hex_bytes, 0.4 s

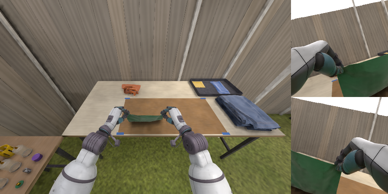R 125 528 413, -39 66 64, 0 -70 72, 0, tips 21 53 153, 33 64 155, 6 63 154. L -130 527 414, 39 66 64, 0 70 -72, 0, tips 21 -53 153, 30 -66 156, 6 -63 155. Base. Head 0 42. Camera 1549, 0 67 74, 100 0 0

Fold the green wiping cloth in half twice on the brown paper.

8ABA18681848800821FFF8008008008008008008008008008AE5E367F7A87FD7DEFFF800800800800800800800800800800800800800800
